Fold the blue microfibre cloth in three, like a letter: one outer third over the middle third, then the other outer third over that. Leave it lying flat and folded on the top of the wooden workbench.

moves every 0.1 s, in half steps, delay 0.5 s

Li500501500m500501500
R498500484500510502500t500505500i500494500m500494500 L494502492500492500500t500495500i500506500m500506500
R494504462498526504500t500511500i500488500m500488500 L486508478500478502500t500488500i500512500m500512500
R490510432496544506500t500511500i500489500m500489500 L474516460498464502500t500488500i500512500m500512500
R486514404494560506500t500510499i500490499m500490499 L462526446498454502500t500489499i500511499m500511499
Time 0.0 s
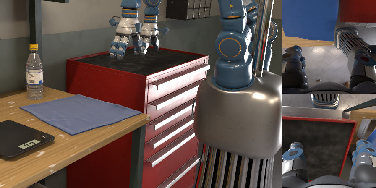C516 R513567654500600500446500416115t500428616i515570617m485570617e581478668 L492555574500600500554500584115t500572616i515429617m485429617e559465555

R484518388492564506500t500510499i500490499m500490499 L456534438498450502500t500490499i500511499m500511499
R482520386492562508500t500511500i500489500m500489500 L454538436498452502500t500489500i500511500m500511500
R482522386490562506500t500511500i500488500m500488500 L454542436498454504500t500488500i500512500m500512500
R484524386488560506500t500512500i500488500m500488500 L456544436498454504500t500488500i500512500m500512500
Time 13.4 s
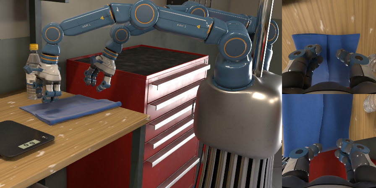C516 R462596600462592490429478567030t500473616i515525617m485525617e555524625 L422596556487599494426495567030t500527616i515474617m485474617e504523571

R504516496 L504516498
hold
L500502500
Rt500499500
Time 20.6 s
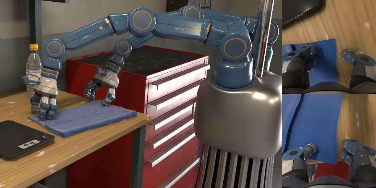C516 R464607593461584463422491562054t500461616i515537617m485538617e551528635 L419607549480594471436510576054t500539616i515463617m485462617e502531576

hold
hold
R502512498t500505500i500495500m499495500 L502508498498500498500t500496500i500505500m499505500
R504510498 L504508496t500495500
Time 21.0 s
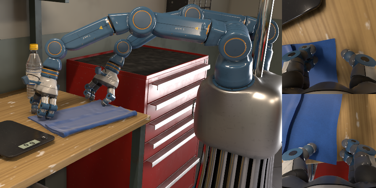C516 R464607593461584463422491562054t500461616i515537617m485538617e551528635 L419607549480594471436510576054t500539615i515463617m485462617e502531576

R506510496504500502500t500505500i500495500 L506508494496500496500i500505500
R506510496t500505500i500495500m499495500 L506508490t500495500i500505500m500505500
R506510496t500505500i500495500m499495500 L506508490t500495500i500505500m500505500
R504508496504500502500t500505500i500495500m500495500 L508508492496498496500t500495500i500505500
R504508496t500505500i500495500m499495500 L508508492t500495500i500505500m500505500
R506508496504500502500t500505500i500495500m500495500 L508508492496500494500t500495500i500505500m500505500
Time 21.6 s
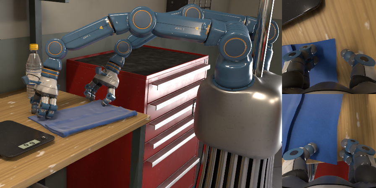C516 R464607592461584462422491561050t500463616i515535617m486536617e551528635 L419607549479593471436509577050t500538616i515465617m485464617e502530576

R506508496504500504500t500505500i500495500m500495500 L506508492494500494500t500495500i500505500
R506508496504500504500t500504500i500495500m500495500 L506508492494500494500t500496500i500505500m500505500
R504506498t500504501i500495500m499494500 L508508492494500494500t500496500i500505500m500505500
R504506498504500504500t500504501i500495500m499494500 L508508492494500494500t500496500i500505500m500505500
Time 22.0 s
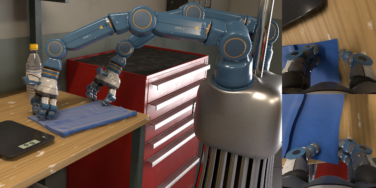C516 R466607592460584464422489561040t500468616i515530617m485532617e552526634 L420607548480593470436511576041t500533616i515470617m485469617e502530577

R506506496506500504500t500504501i500495500m499494500 L508508492494500494500t500496501i500505500m500505500
R506508496506500504500t500505500i500494500m500494500 L506508492494498494500i500506500m500505500
R506508496t500505500i500494500m500494500 L506510492496498494500t500496501i500506500m500505500
R504506498t500505500i500494499m500493499 L508510490t500496501i500506500m500505500
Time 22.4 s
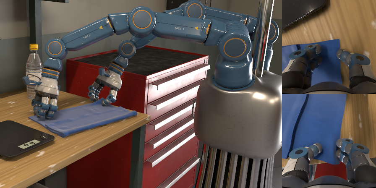C516 R467607590458584465422486561029t500474615i515525618m485527618e553524633 L421607547482593467437515576031t500528615i515475618m485474617e502531577

R504506496t500504500i500493501m499493499 L508510490t500496500i500507501m500505500
R506508494t500505500i500493502m499493499 L508508490t500496500i500507502m500505500
R506506496i500493502m498492502 Lt500496501i500508501m500506502
R506506496t500504501i500492500m498492502 L506506494t500496501m500506503
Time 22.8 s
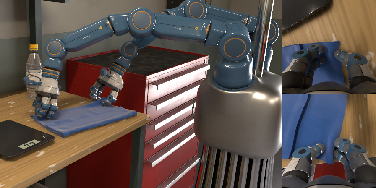C516 R468607590455583467422482561019t500479616i515520618m485522618e553521632 L422607546485592464437519575021t500523616i515480618m485479617e502532577

R504508496t500505500m498490500 L504506494t500496501i500507498m500507502
Rt500505500i500494498 Lt500495500m500505500
Rt500506499m498493497 Lt500494500i500504498m499504499
Rt500507499m498497499 Lt500494499
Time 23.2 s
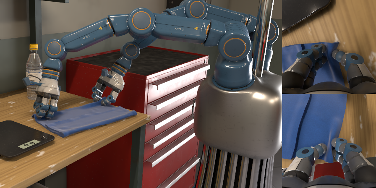C516 R469607589455583468423481561009t500485616i515514619m487517618e554521631 L423607545486592463437520575011t500518615i515486620m485484617e502531577

Rt500502499 Lt500497499m500498501
Lt500499499
Ri500497499 Lt500498498i499499500
R502508498500500500500t500506497i500496498m498495498 L502506496t500494497i499500500m499501499
